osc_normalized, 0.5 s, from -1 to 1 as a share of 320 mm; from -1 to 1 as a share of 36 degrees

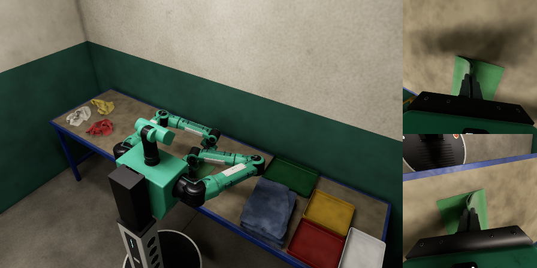R 362 25 117, 1 34 -94, 1 94 34, 4. L 576 23 116, 0 34 -94, -1 -94 -34, 4. Base. Camera -639 -777 1470, 64 44 -63, 56 -83 0

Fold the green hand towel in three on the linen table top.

[0.001, 0.037, 0.036, -0.076, 0.003, 0.000, 0.97, 0.000, 0.041, 0.041, -0.078, 0.002, -0.001, 1.00, 0.000, 0.000, 0.000]
